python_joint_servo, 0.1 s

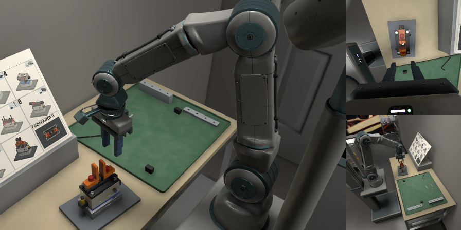R joints -5 6 14 123 -2 51 -62, 417 121 215, 1 0 -100, 99 -13 1, 40. Torso joints 505. Base. Camera -101 662 922, 41 -67 -62, -81 -58 8
arm.servo_j([-0.094, 0.113, 0.244, 2.139, -0.031, 0.886, -1.084])
arm.gripper.move(0.040)
torso.move(0.505)
base.move(0.000, 0.000, 0.000)

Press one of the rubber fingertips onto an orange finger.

arm.servo_j([0.006, 0.040, 0.185, 2.184, -0.008, 0.917, -1.321])
arm.gripper.move(0.048)
